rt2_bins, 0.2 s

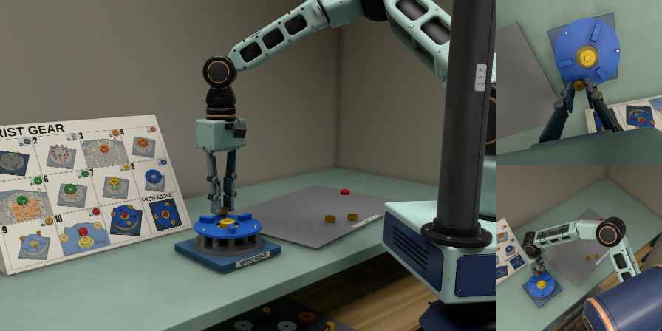R 372 417 93, -1 0 -100, -60 80 0, 24. Base. Camera -691 492 386, 97 -12 -19, -12 -99 0

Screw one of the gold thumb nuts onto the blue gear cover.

0 128 128 126 128 128 128 218 128 128 128
